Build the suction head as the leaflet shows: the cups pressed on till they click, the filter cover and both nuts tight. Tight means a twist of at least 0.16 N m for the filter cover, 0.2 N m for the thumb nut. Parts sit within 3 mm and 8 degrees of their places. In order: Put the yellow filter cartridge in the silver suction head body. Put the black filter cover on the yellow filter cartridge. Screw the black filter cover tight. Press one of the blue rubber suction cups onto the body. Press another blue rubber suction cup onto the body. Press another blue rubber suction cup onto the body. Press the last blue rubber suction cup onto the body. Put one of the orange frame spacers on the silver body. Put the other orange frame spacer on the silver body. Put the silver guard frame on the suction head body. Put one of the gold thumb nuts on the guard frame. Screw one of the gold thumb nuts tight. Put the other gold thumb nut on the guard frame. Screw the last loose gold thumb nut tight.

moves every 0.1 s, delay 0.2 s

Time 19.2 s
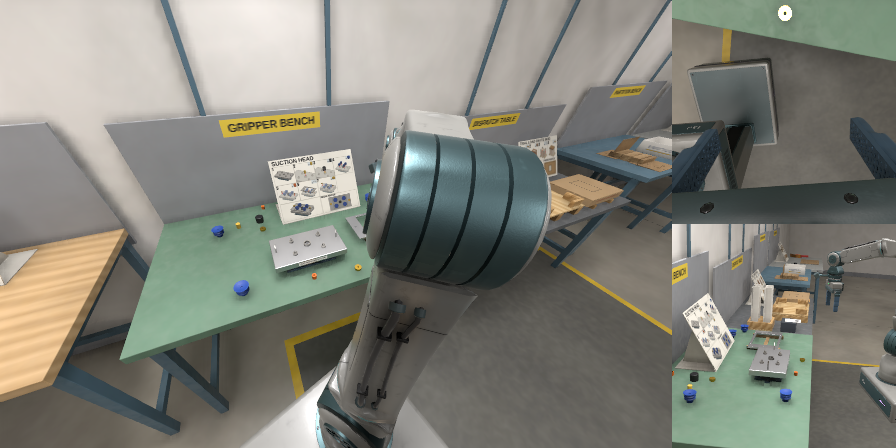C539 R536599367499600500580501560110e518523283 E463539

hold
R500502500
R500509500e500509500
R500517500e500518500
R500524500e499522500
R500526500e497521502
R500524500e498521501
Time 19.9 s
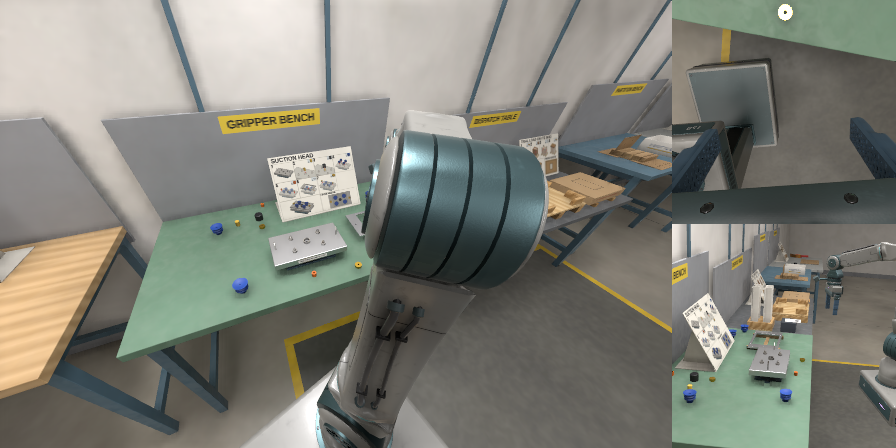C539 R536600367499600500580501560110e518522283 E463539

R500521500e500521500
R500520500e501521500
R500519500e502521499
R500513500e504520498
hold
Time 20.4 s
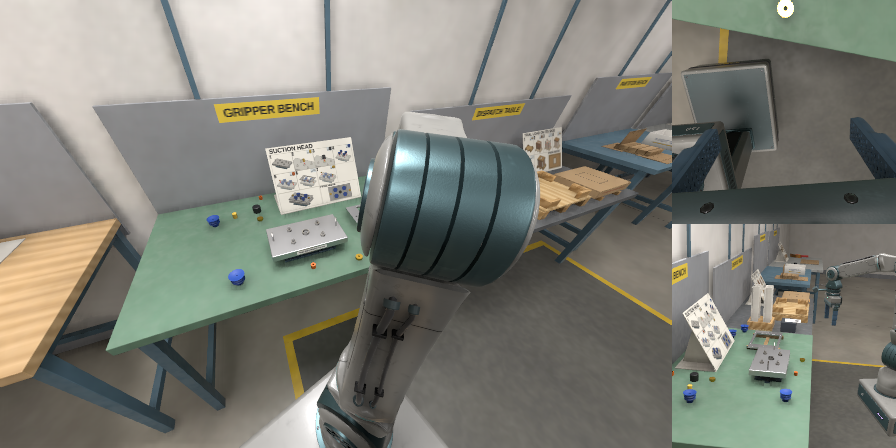C539 R536601367499600499580501560110e517522283 E463539

hold
hold
R500501500
hold
B500500498
B500500491
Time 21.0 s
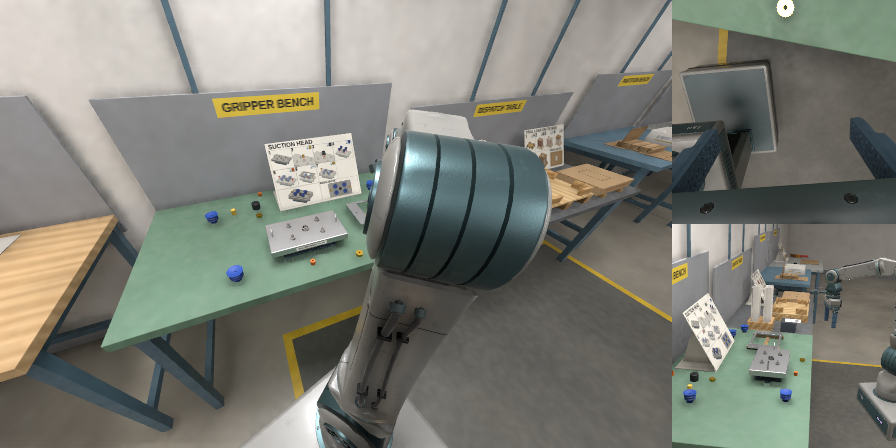C539 R536599367499600500580501560110e518523283 E463539

B500500478
B500500464
R501500500 B500500451
B500500441
B500500432
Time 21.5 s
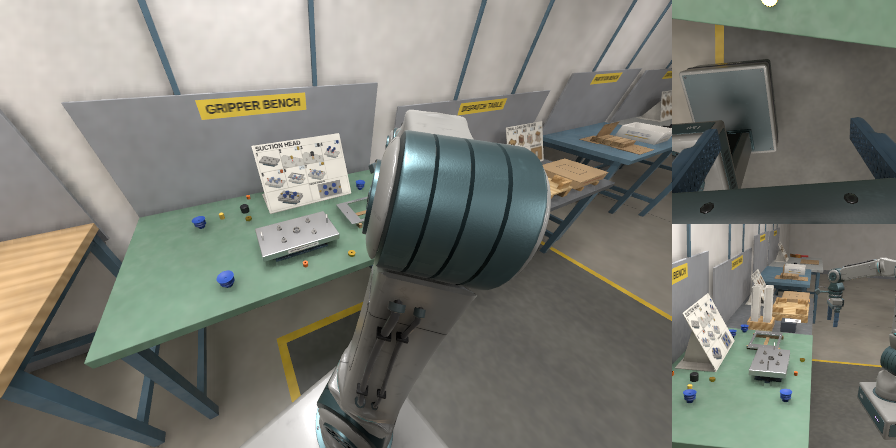C539 R536599367499600500580501560110e518523283 E463539

B500500427
B500500424
R501500500 B500500423
B500500424
B500500429
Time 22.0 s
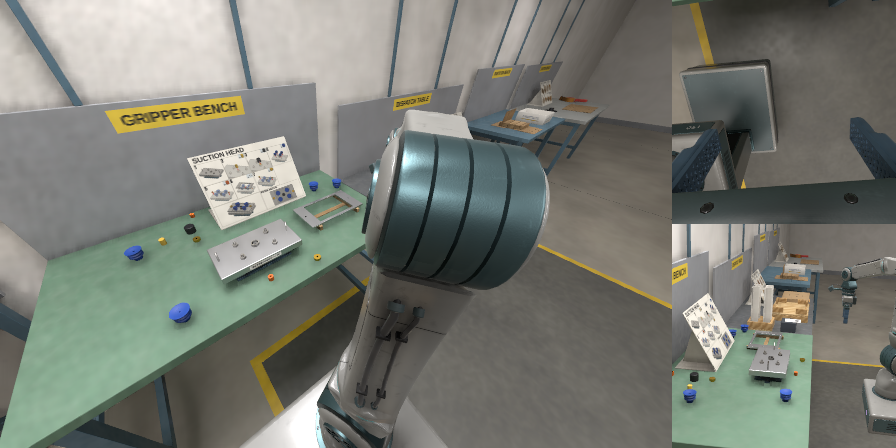C539 R537599367499600500580501560110e517523283 E463539

B500500436
B500500445
R499500500 B500500456
B500500470
B500500484
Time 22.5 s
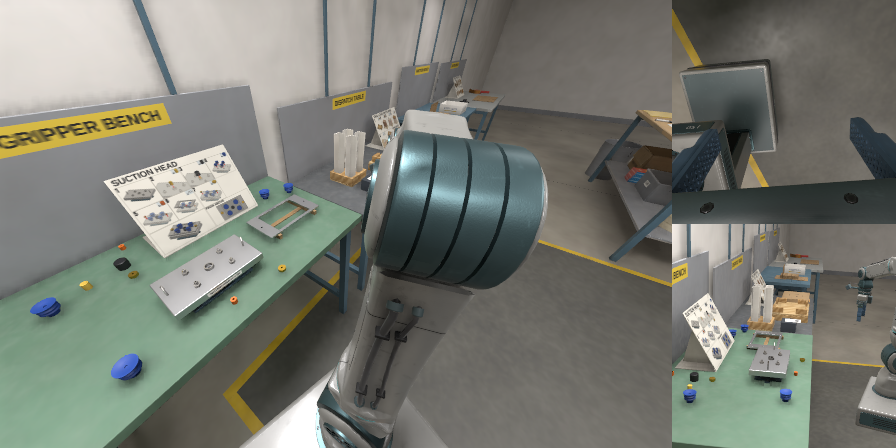C539 R537599367499600500580501560110e517523283 E463539

R499500500 B504500495
B515500500
B530500502
R498501502 B542500501
B544500501
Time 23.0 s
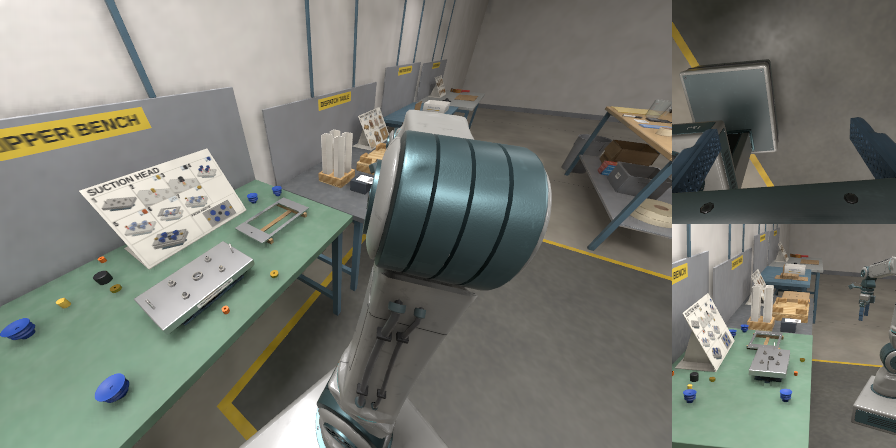C539 R536599367499600500580501560110e519523282 E463539

B536500501
B521500500
hold
hold
B500500500
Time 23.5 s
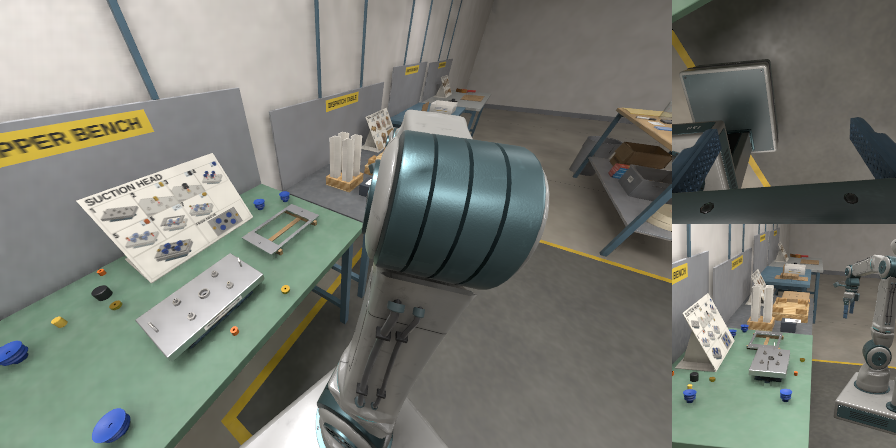C539 R536600367499600499580501560110e518523282 E463539

B503500500
B504500500
B505500500
B505500500
B506500500
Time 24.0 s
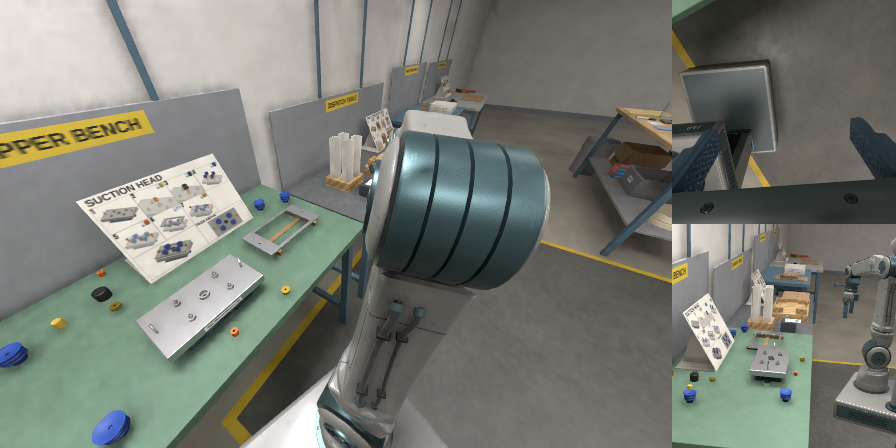C539 R536599367499600500580501560110e518523283 E463539

B507500500
B508500500
B509500501
B509500501
B510500500
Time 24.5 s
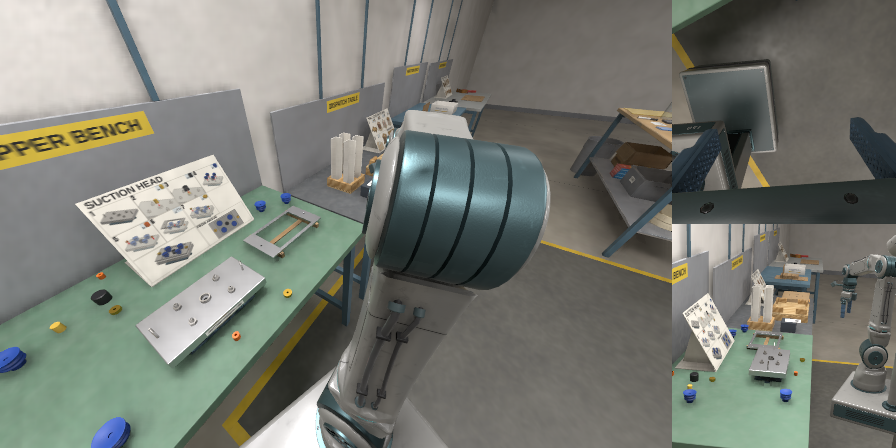C539 R536599367499600500580501560110e518523283 E463539

B510500500
B511500500
B511500500
B511500500
B510500500
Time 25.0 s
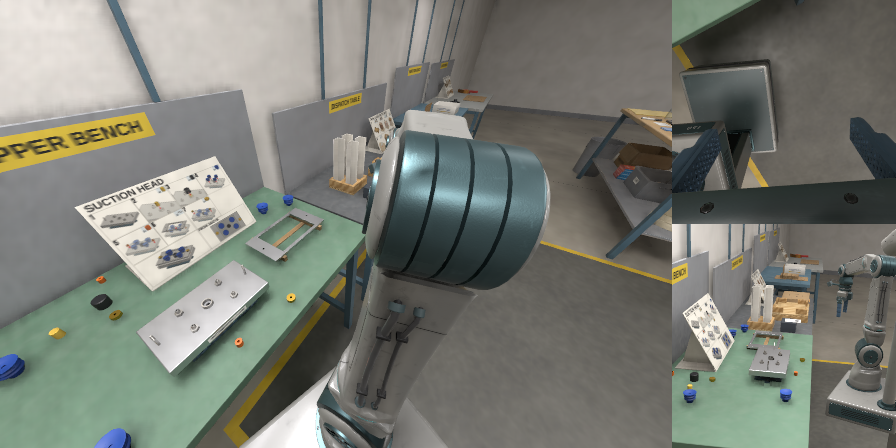C539 R536599367499600500580501560110e518523282 E463539

B511500500
B511500500
B511500500
B510500500
B510500500
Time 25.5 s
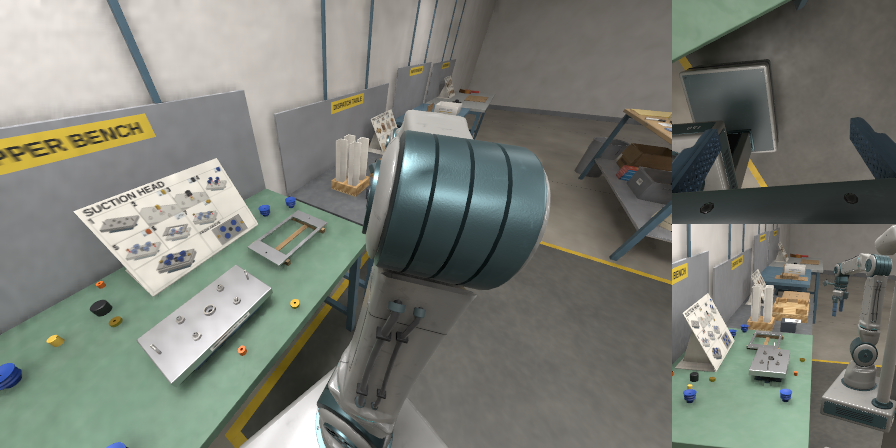C539 R536599367499600500580501560110e518523282 E463539

B510500500
B510500500
B509500500
B508500500
B507500500
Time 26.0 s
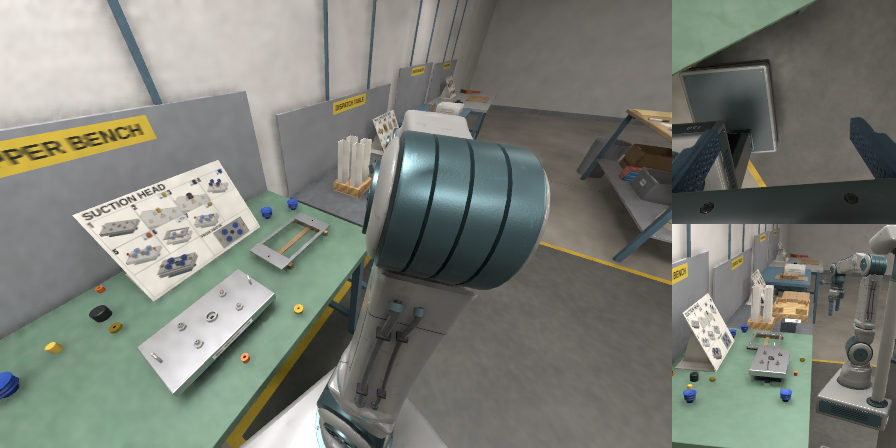C539 R536599367499600500580501560110e518523282 E463539

B507500500
B506500500
B505500500
B504500500
B504500500
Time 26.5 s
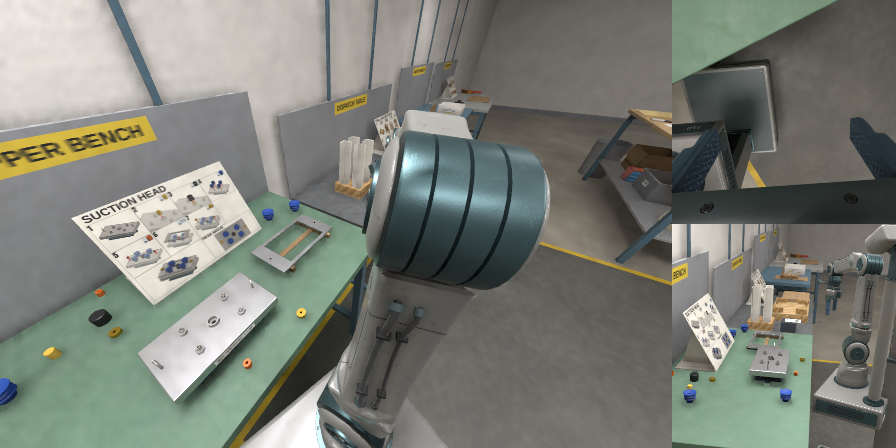C539 R536599367499600500580501560110e518523282 E463539

hold
B502500500
hold
hold
hold
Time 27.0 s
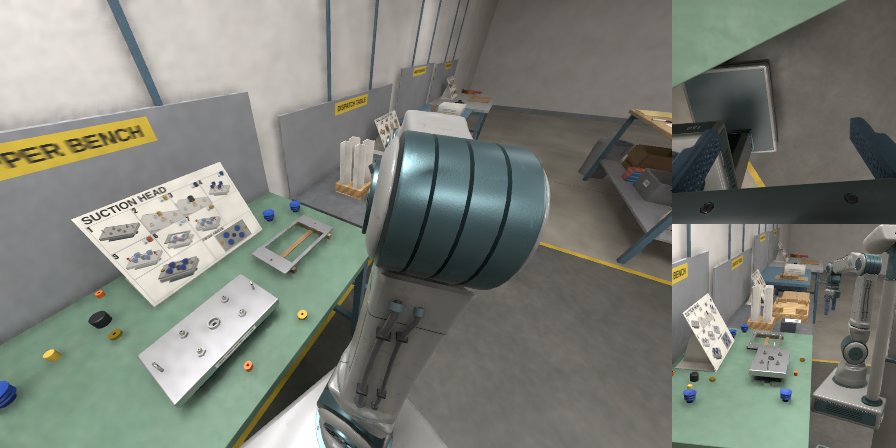C539 R536599367499600500580501560110e518523283 E463539

hold
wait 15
E508502
E530506
E563513
E597519
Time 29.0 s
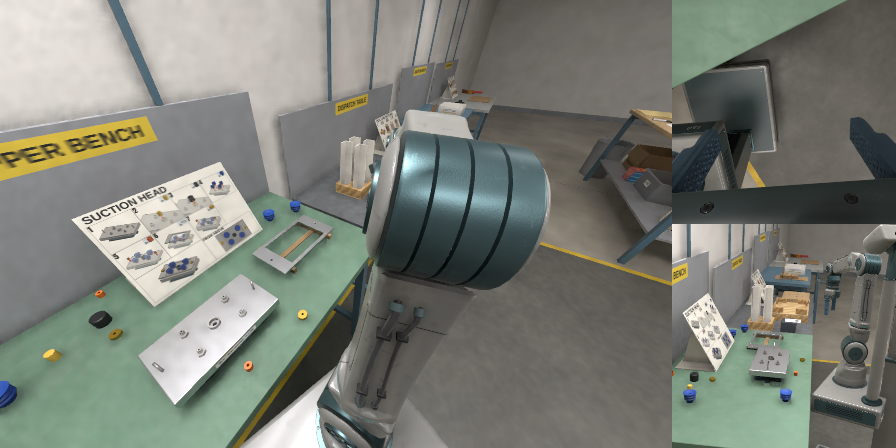C539 R537599367499600500580501560110e518523283 E464539

E622524
E633526
E628525
E607521
E573515
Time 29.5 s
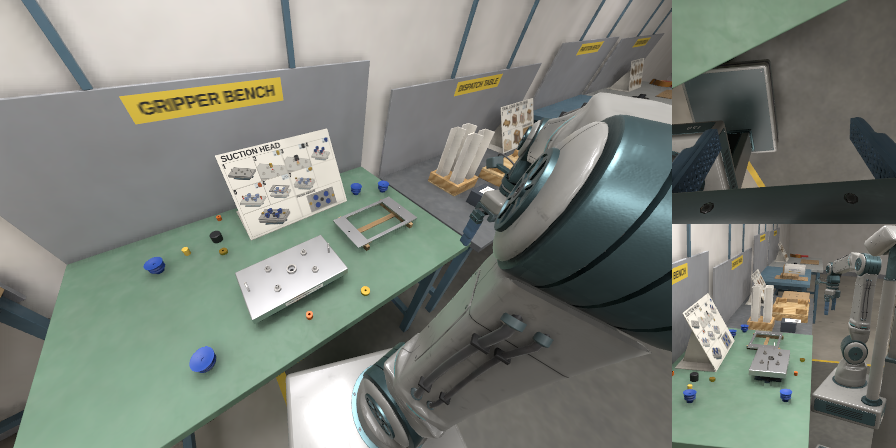C544 R598597334499600500599501515110e542521268 E492544

hold
hold
hold
hold
hold
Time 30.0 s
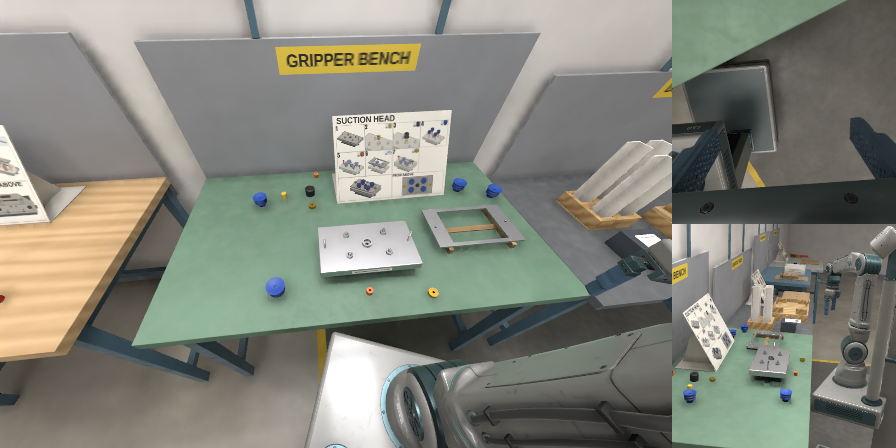C549 R630596289499600501597501476110e554520250 E514549

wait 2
B500500505
B500500518
B500500537
R499500501 B500500553
B500500564
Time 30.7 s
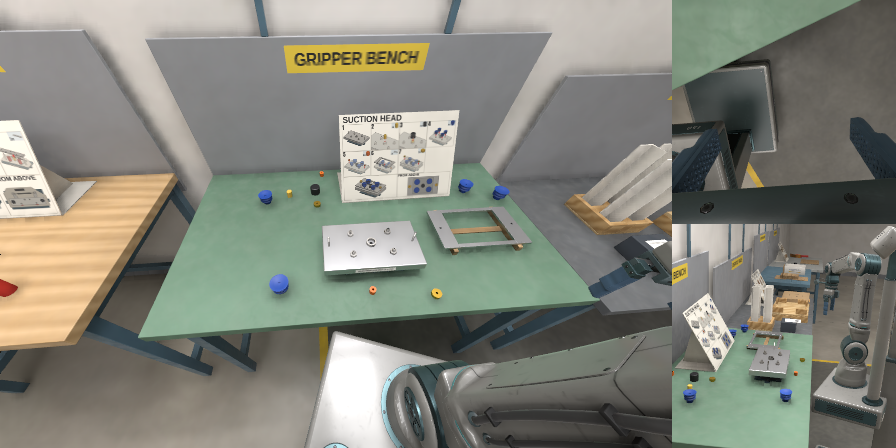C549 R631596289499600501597501475110e554520250 E514549

B500500568
B500500567
B500500560
B500500549
B500500534
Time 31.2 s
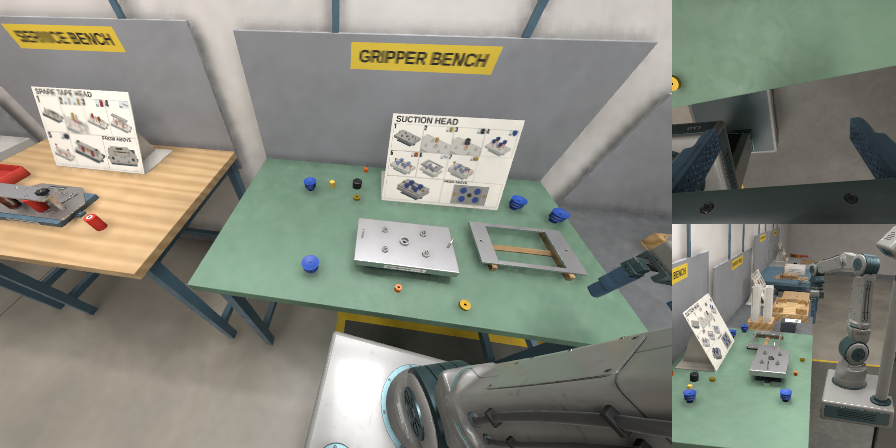C549 R631596289499600500597501475110e554520249 E514549

B500500516
R501500499 B507500503
B519500498
B530500498
B529500499
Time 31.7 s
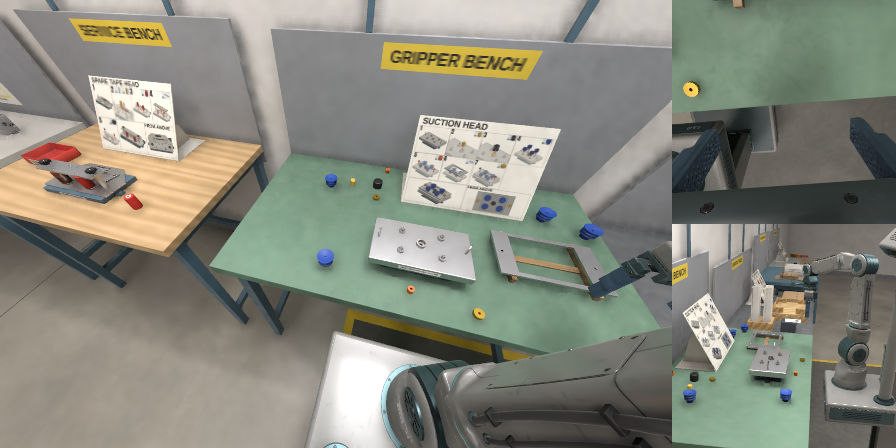C549 R631595289499600501597501475110e554520250 E514549

B517500500
hold
hold
hold
hold
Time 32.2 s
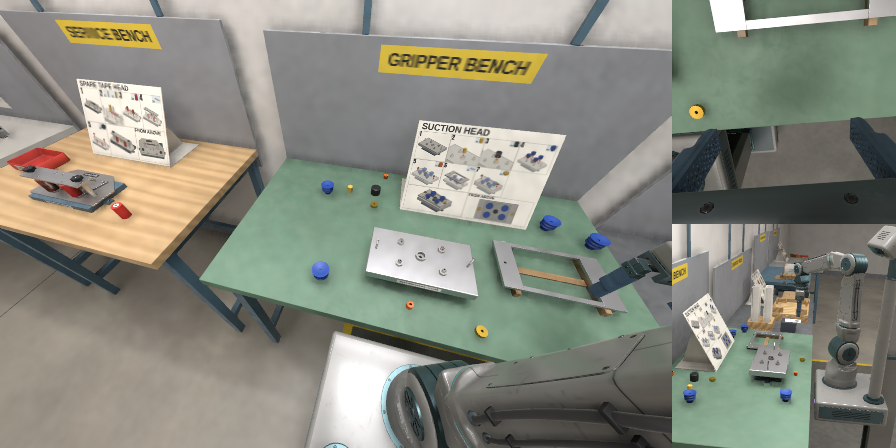C549 R631596289499600501597501475110e554520250 E514549

hold
R491501505
R481502511
R472502515
R467503518
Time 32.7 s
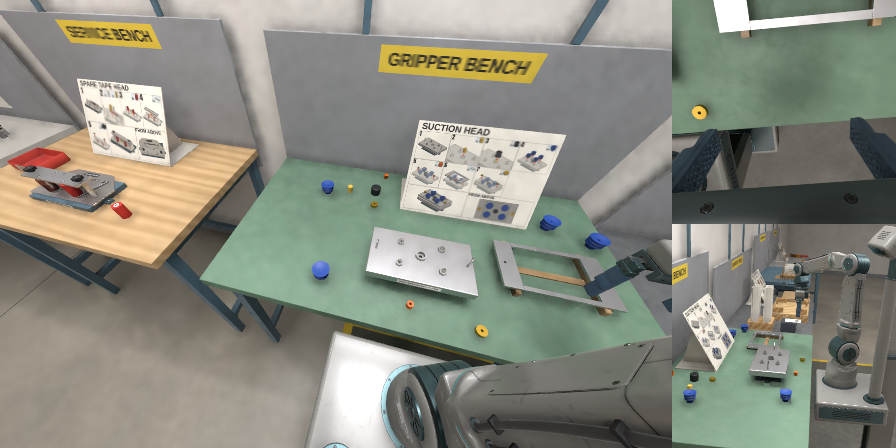C549 R628596290499600500597501476110e554520248 E514549

R464504520
R463505520
R463505520
R463504521
R463505521
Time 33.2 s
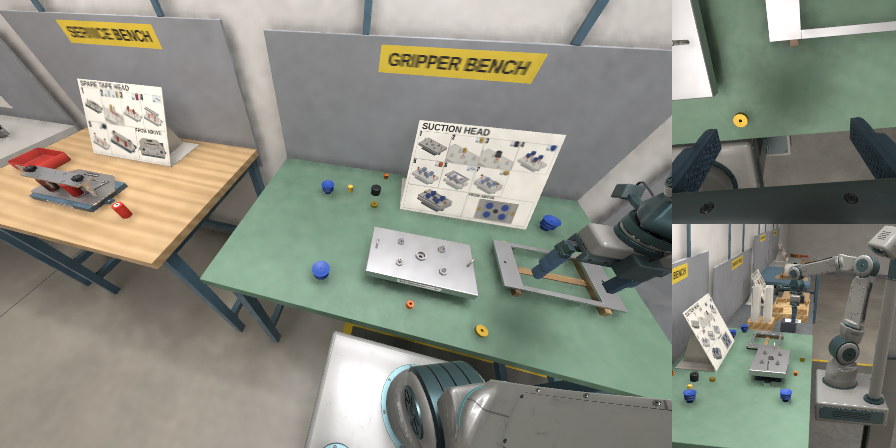C549 R610598300500600500597501475110e553521236 E514549

R463507521
R464507520
R464507520
R464506521
R464505521
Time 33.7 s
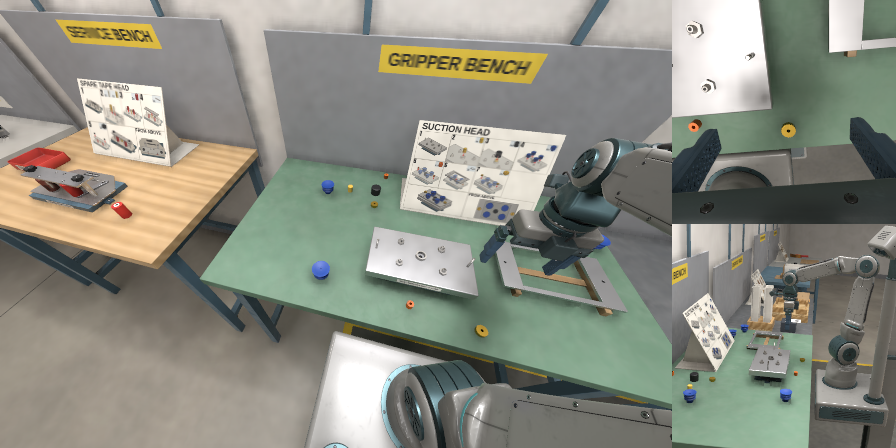C549 R593601310500600500597501475110e552521235 E514549

R464505520
R463505519
R463505520
R465505519
R473504516
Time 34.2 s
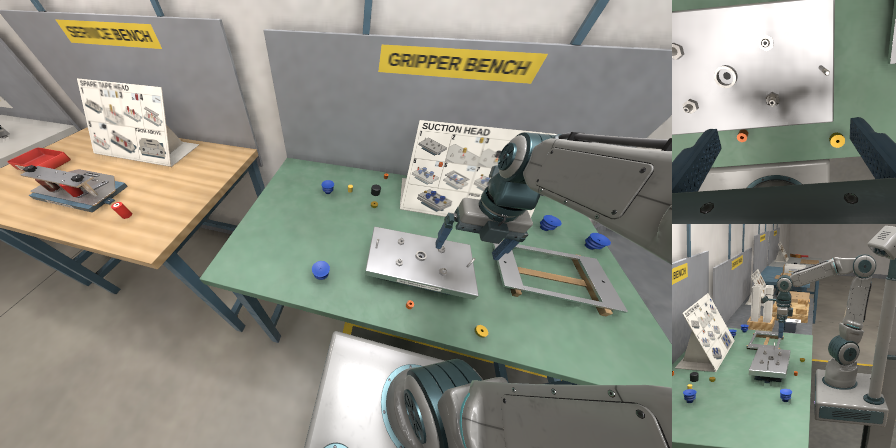C549 R571604322499600500597501475110e551520240 E514549

R482502511
R491501505
hold
R500500500
hold
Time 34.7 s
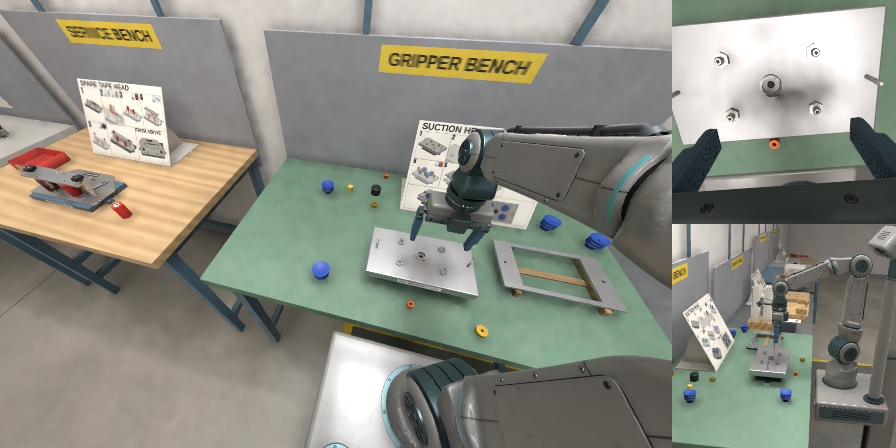C549 R561606328499600500597501475110e550519246 E514549

R499501502
R496503509
R491506518
R486508529
R482509536500500500460
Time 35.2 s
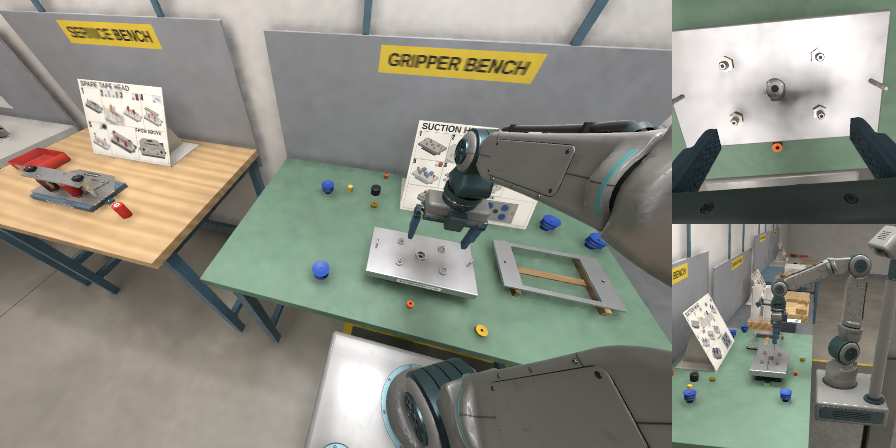C549 R559607331499600501597501475110e549519247 E514549

R481509539500500500460
R481509539500500500460
R482509539501500500480
R482509539
R481509538
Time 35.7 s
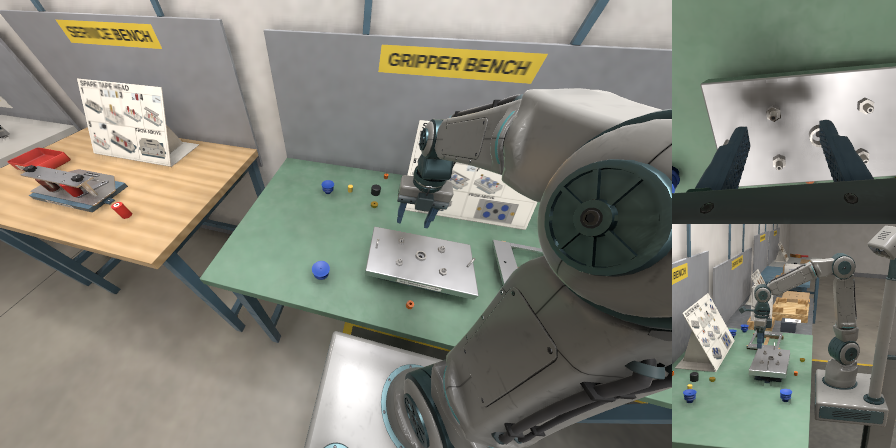C549 R550611350499600500597501475049e544520267 E514549

R481509538e483511536
R481509538
R481509538
R482509538
R482508538
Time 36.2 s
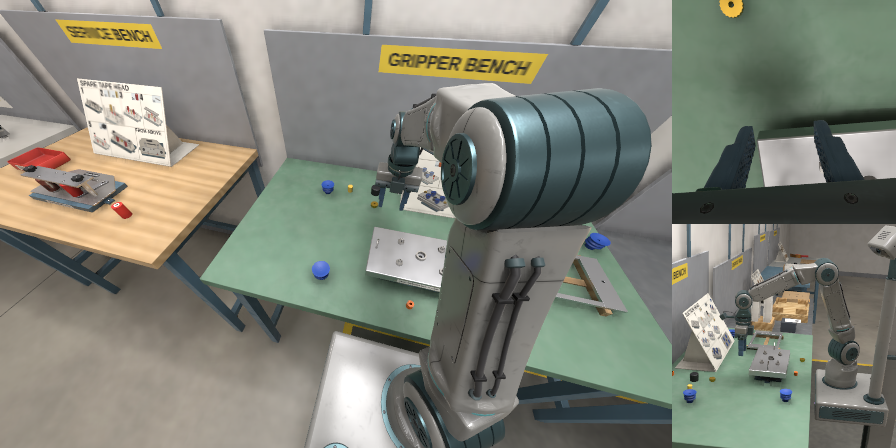C549 R540616371499600500597501475050e536526287 E514549

R481508538
R481508537
R481509537
R481509537
R481509537
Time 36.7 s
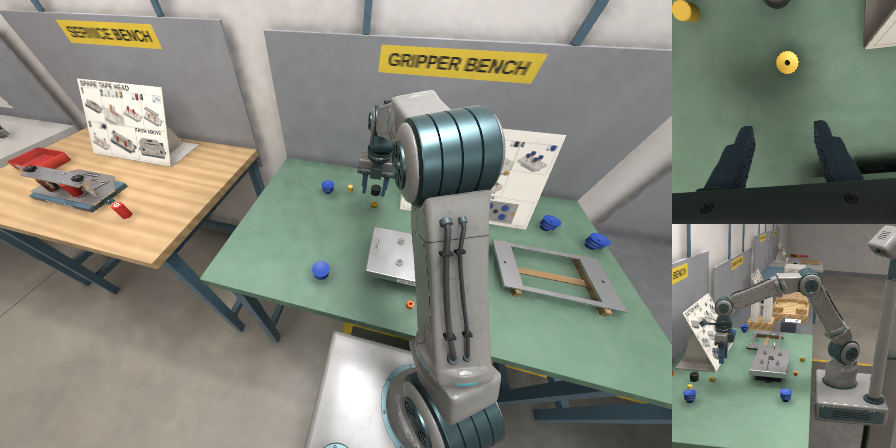C549 R530621391499600500597501475050e530536305 E514549

R481508537
R481508538
R482508538
R486507529
R492505519
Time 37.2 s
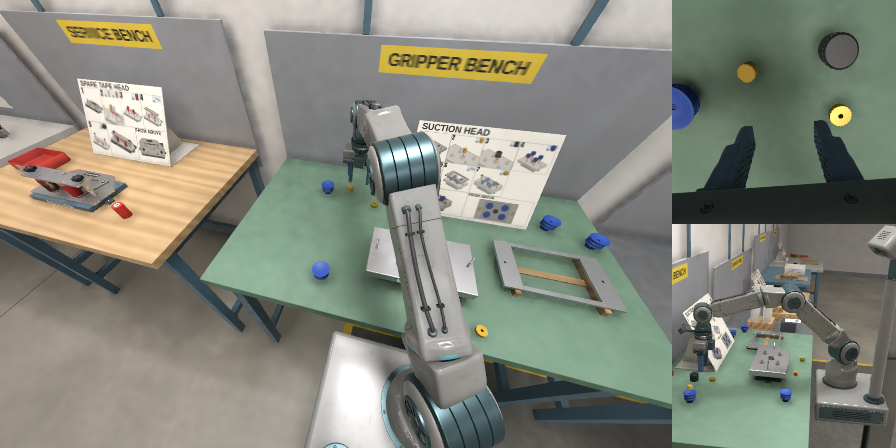C549 R520625411499600500597501475050e525552323 E514549

R497502509
hold
hold
hold
R498506502
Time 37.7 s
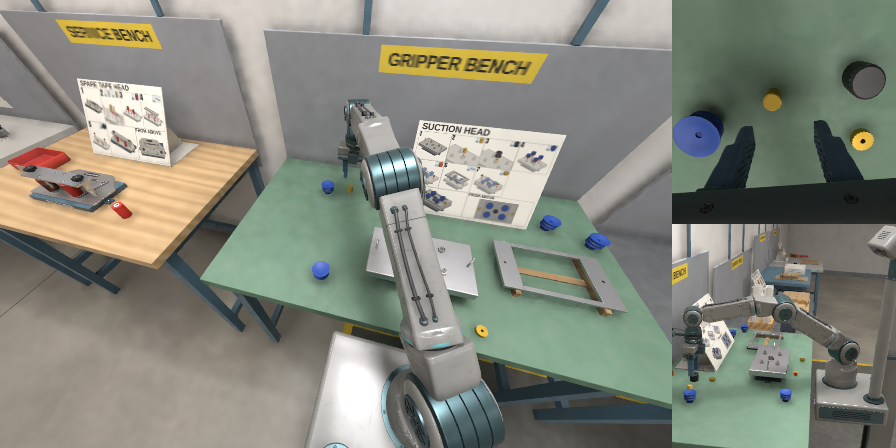C549 R517627418499600501597501475050e524563331 E514549

R497512505
R496519507
R497522508
R498525506
R499524503
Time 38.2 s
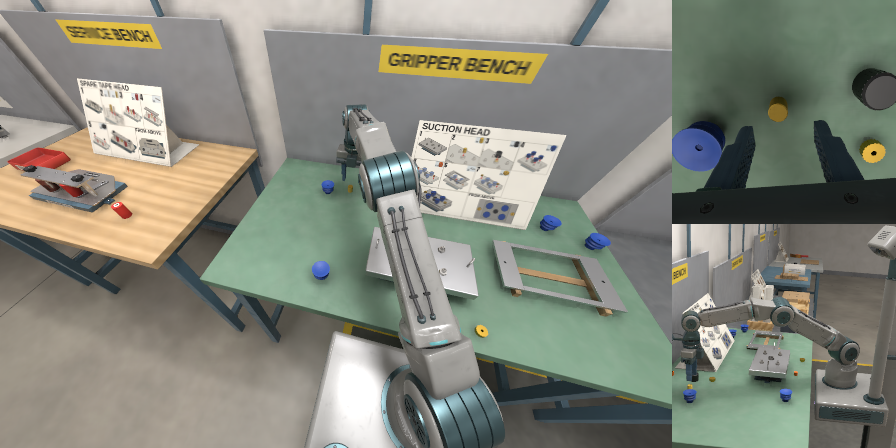C549 R516632420499600501597501475050e524566333 E514549

R500519501
R499513500
hold
R500501500
hold
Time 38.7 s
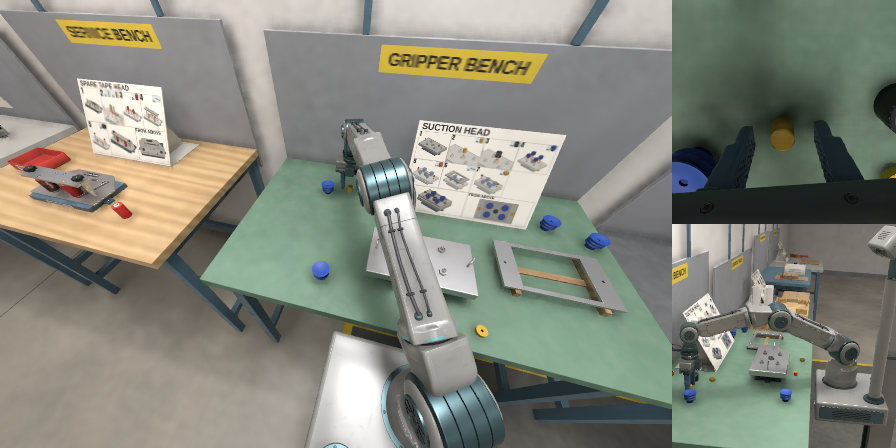C549 R515643422499600501597501475050e523570335 E514549

R501500500500500500460
R500500500500500500460
R500500500500500500460
R500500500500500500481
hold
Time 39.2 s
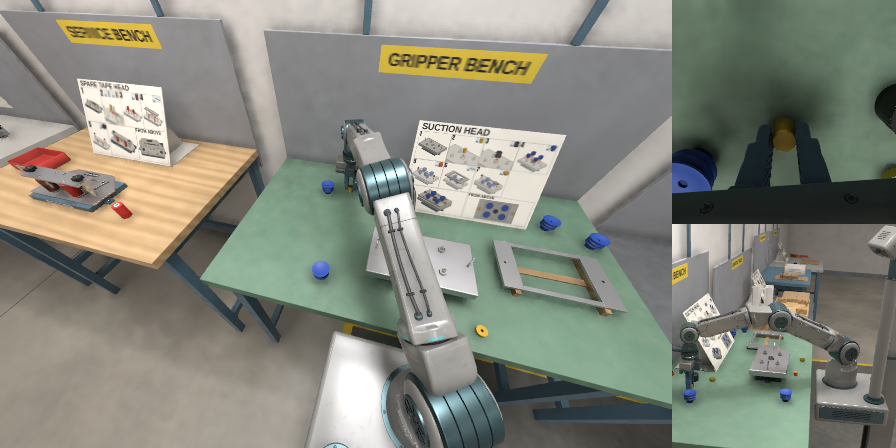C549 R515643422499600501597501475019e523570335 E514549

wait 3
R501488498
R502476497
R502465495
R503461494
R505461490
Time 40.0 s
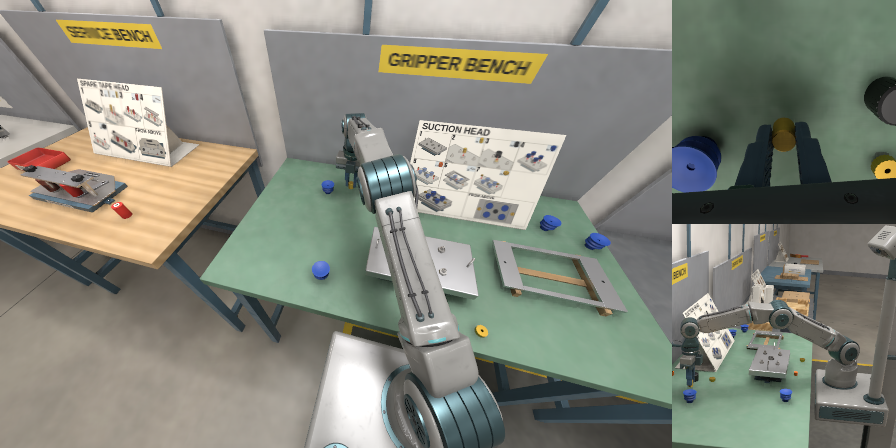C549 R515637421499600501597501475019e524568334 E514549

R508466486
R513478476
R516489467
R518494461e502462466
R518495460
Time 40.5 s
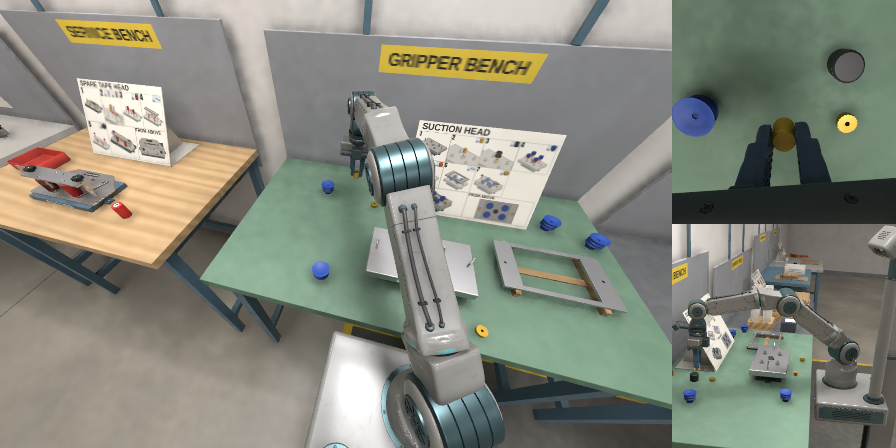C549 R520620412499600501597501475019e526556326 E514549

R519495460
R520494461
R521494462
R521494462
R521494461
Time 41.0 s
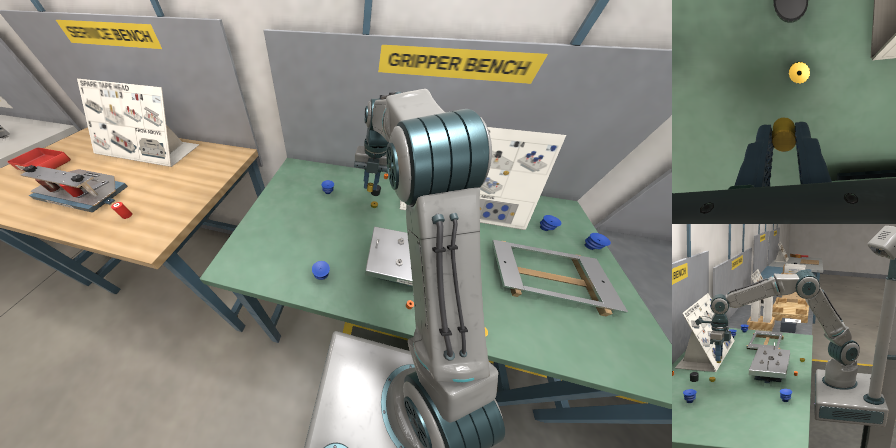C549 R529618394499600501597501476019e529538308 E514549

R521494460
R520494460
R519494459
R519495459
R519495460
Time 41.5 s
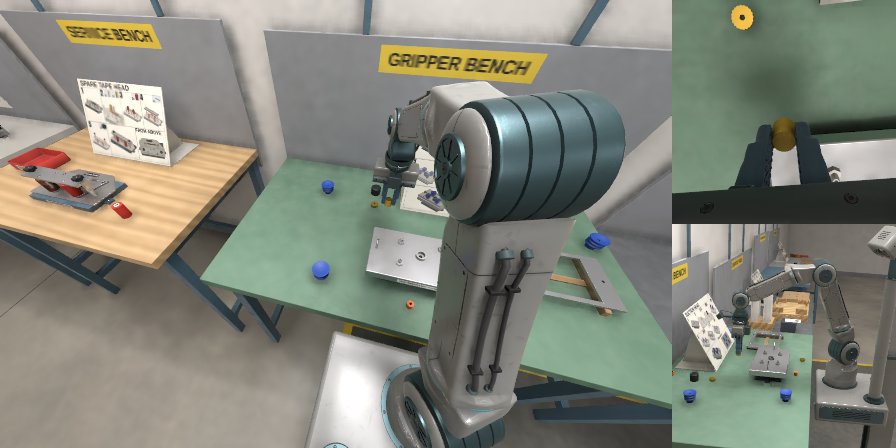C549 R540615370499600501597501475019e535527290 E514549

R519495461
R519496461
R519498462
R519502464
R518508467
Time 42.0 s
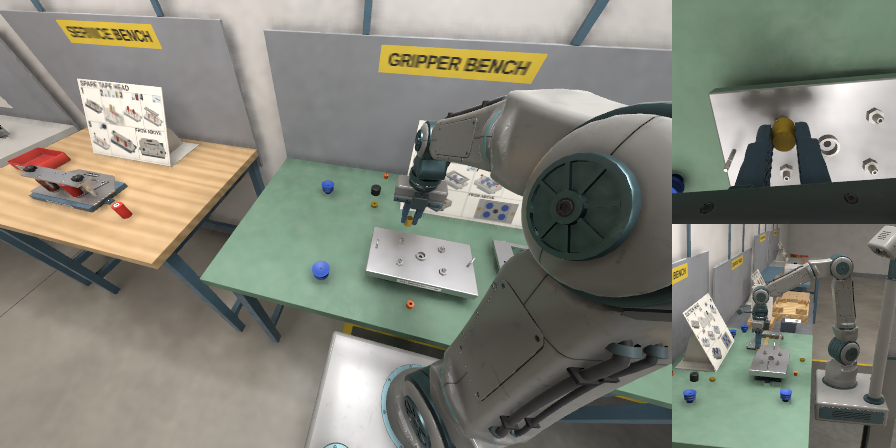C549 R551612349499600501597501475019e543520270 E514549

R516514471
R511515481
R506513491
R502508497
hold
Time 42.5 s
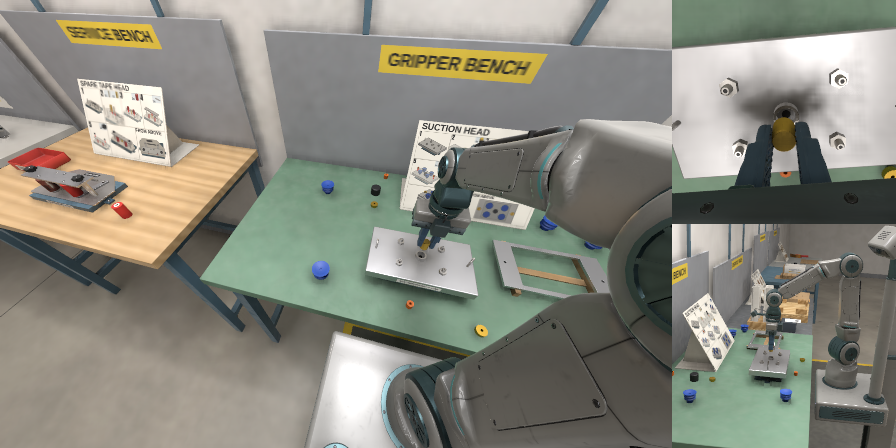C549 R558617335499600501597501476019e547519257 E514549

hold
hold
R500506501
R500512500
R500512500
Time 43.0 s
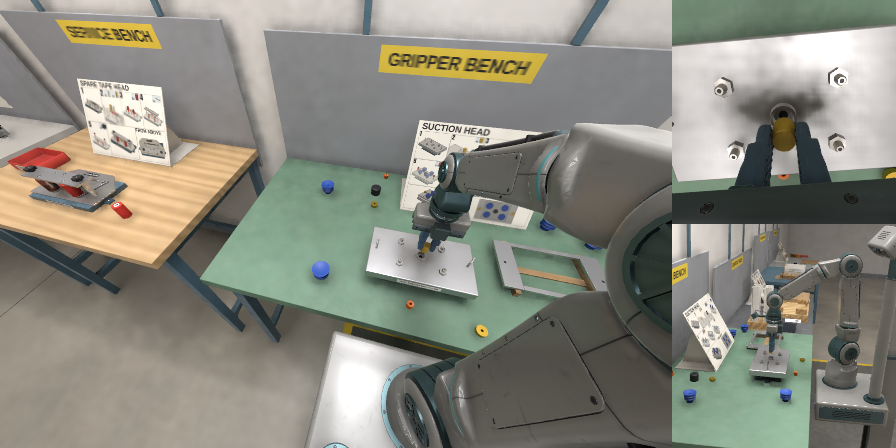C549 R558619334499600501597501476019e547519258 E514549

R500508499
hold
hold
hold
R500501500
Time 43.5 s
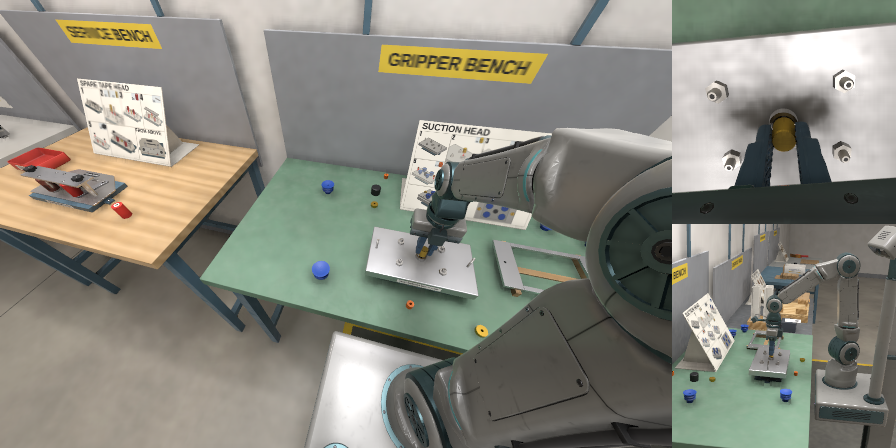C549 R558624334499600501597501475019e546519260 E514549

R500503501
R500505501
R500505500
R500506500
R500506500
R500504500
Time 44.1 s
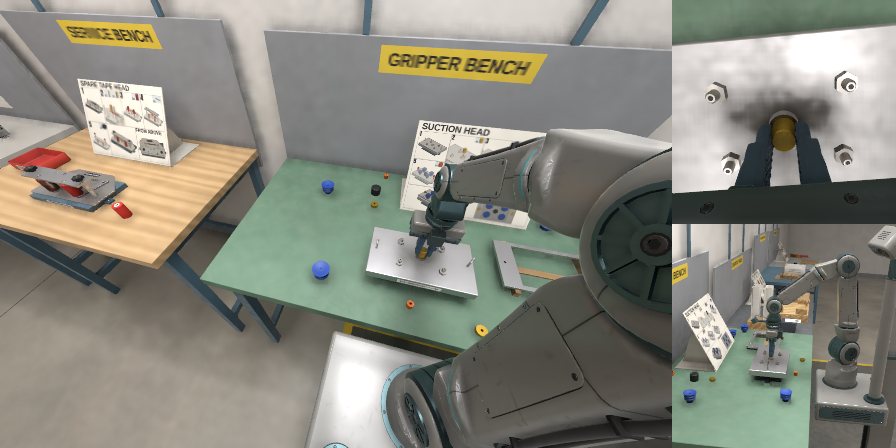C549 R558626334499600501597501476019e546519261 E514549

R500503500
hold
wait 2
R500500500500500500540
R500500500500500500540
R500500500500500500540
